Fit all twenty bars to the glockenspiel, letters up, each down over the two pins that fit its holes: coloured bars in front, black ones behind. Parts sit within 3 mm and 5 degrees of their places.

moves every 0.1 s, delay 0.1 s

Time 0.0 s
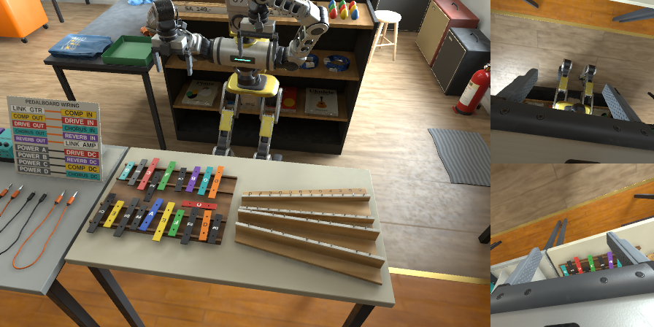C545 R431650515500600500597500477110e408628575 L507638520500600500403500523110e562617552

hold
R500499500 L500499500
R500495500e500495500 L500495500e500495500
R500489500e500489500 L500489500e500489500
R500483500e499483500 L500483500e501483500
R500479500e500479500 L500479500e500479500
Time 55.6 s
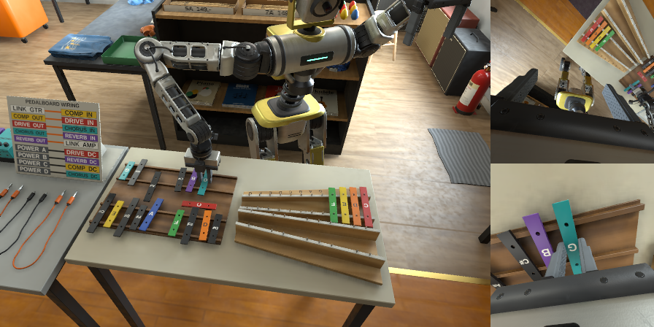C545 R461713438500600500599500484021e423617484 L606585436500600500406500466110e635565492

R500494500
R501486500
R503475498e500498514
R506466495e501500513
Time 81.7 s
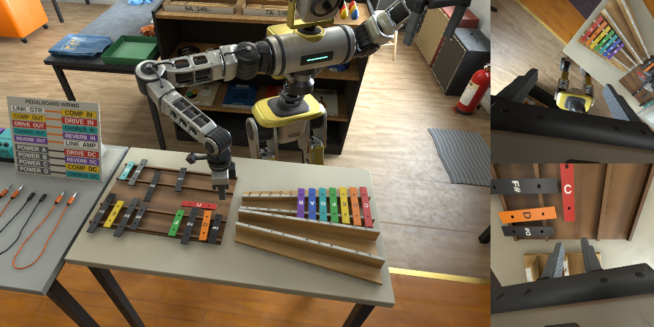C545 R476699411500600500499500600029e427623460 L606585436500600500406500466110e636564492

R471522502
R483522501
R493518500500500501500
R499511500
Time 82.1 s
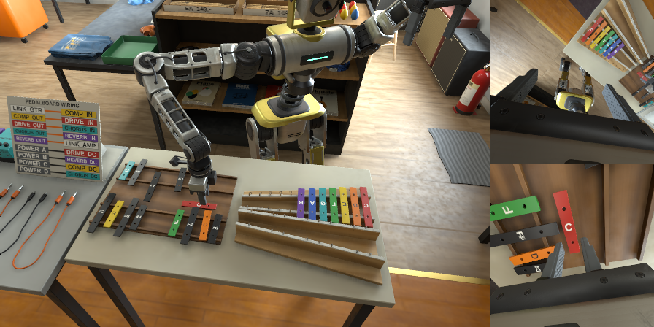C545 R463707412500600500513500599029e425620465 L606585436500600500406500466110e636564492

R501505500500500500500
hold
R500500500
hold
R500502500
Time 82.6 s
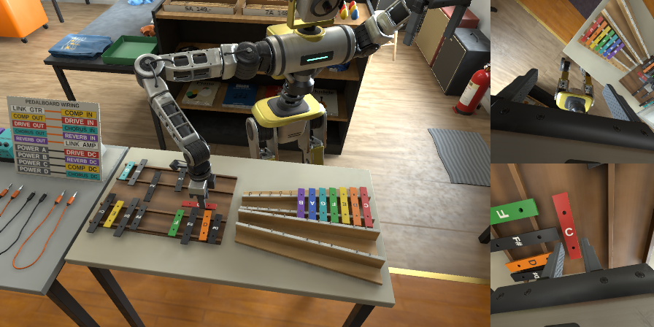C545 R462710412500600500513500599029e426621464 L606585436500600500406500466110e636564492

R500505500
R500509499
R500511500
R500510500
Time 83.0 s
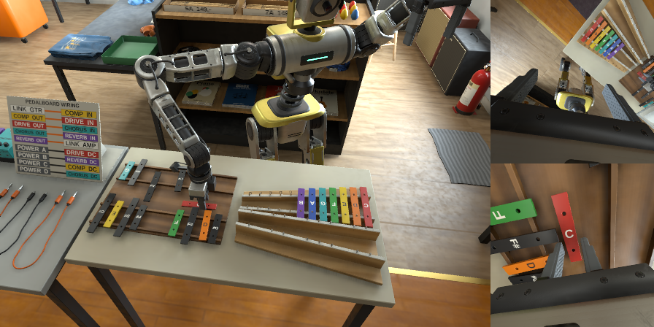C545 R462713412500600500513500599029e426621463 L606585436500600500406500466110e636564492

R500506500
R500503501500500500471
hold
hold
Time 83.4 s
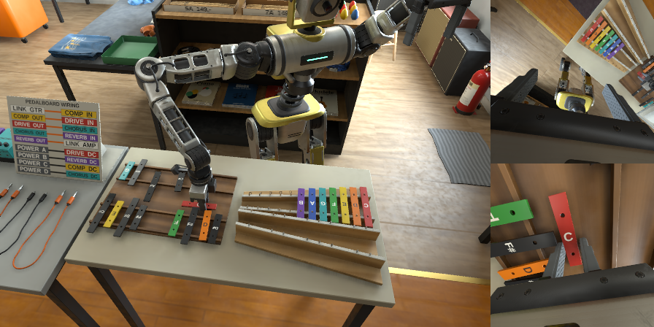C545 R462715412500600500513500599021e426622462 L606585436500600500406500466110e636564492

hold
R500497500
R500489500
R501478500
R504466500500499500500e495496513
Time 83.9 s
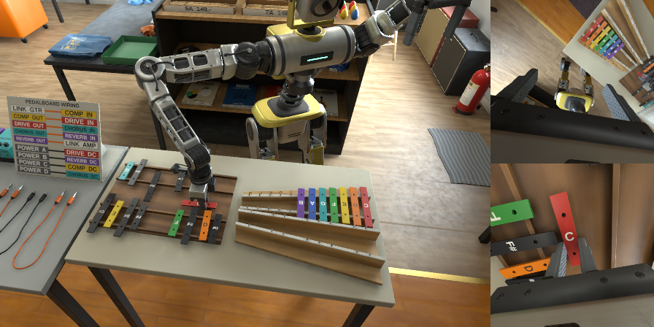C545 R462714412500600500513500599021e426622463 L606585436500600500406500466110e636564492

R511460499500493500500
R523460499500484500500
R532467500501475500500
R540478500500470500500
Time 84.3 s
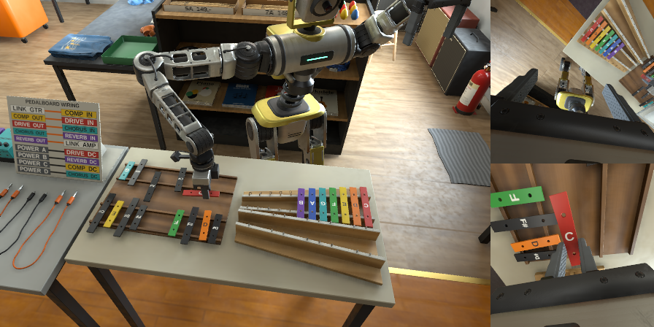C545 R467698412500600499502501600021e425620466 L606585436500600500406500466110e636564492

R543489499500467500500
R545495499500466500500
R547497499500466500500
R547499499500466500500
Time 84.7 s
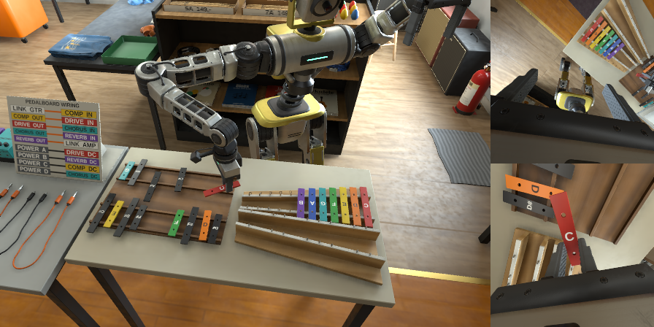C545 R485692412500600500456500590021e429624456 L606585436500600500406500466110e636564492

R547500499500466500500
R547500500500467500500
R547499501500467499500e530509464
R548500500500467499500
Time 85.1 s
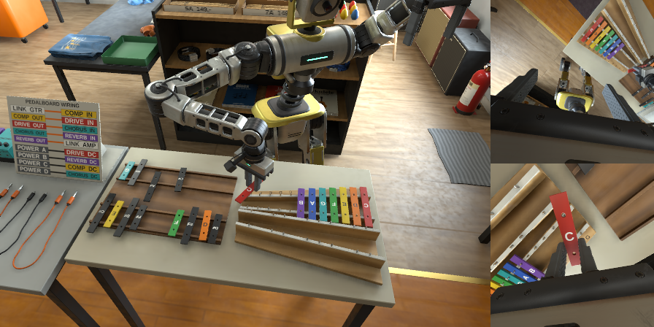C545 R505692412500600500418500557021e439631440 L606585436500600500406500466110e636564492

R548502499499471500500
R546508499500478500500
R539514500500487500500
R528521500
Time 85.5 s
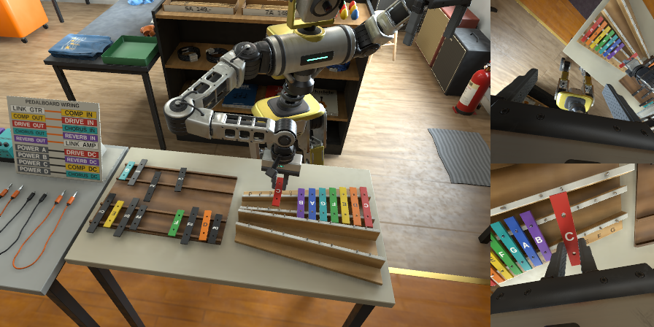C545 R525693412500600500402500519021e454635425 L606585436500600500406500466110e636564492

R517521499499499499500
R507517499
R501511499
R499505500
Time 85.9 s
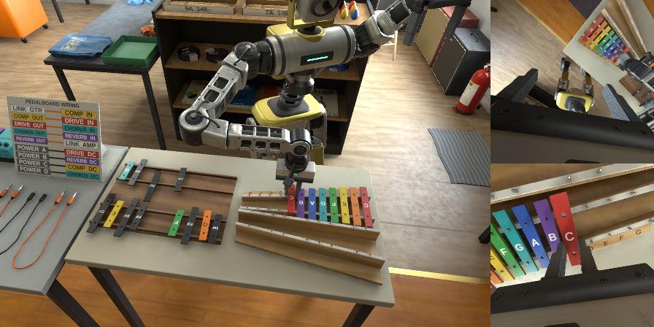C545 R534701412500600500401500514021e462640422 L606585436500600500406500466110e636564492

hold
hold
hold
R501500501
R501501502501501500500
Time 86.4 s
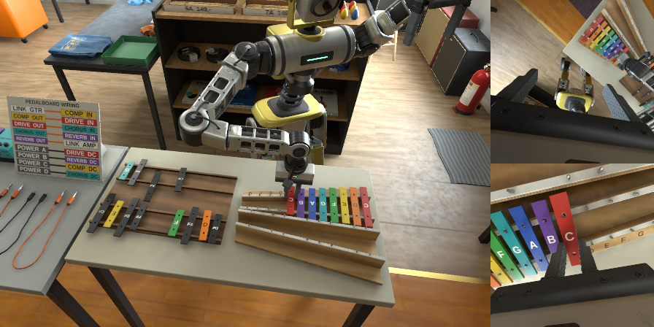C545 R533702412500600499401500514021e462640422 L606585436500600500406500466110e636564492

R500503502
R500504500
R500505500
R500505500
